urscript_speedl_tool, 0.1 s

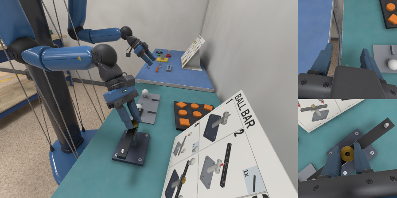R -33 309 345, 42 85 -33, -62 1 -78, 28. L 36 257 871, 74 66 -12, -28 14 -95, 60. Base. Camera 435, 3 53 85, 100 -6 0

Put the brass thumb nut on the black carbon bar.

speedl(in_tool([-0.002, 0.001, 0.003, 0.00, 0.00, 0.00]), a=5) # right
rq_move(255) # right
speedl(in_tool([0.000, 0.000, 0.000, 0.00, 0.00, 0.00]), a=5) # left
rq_move(93) # left
set_base([0.000, 0.000, 0.00])
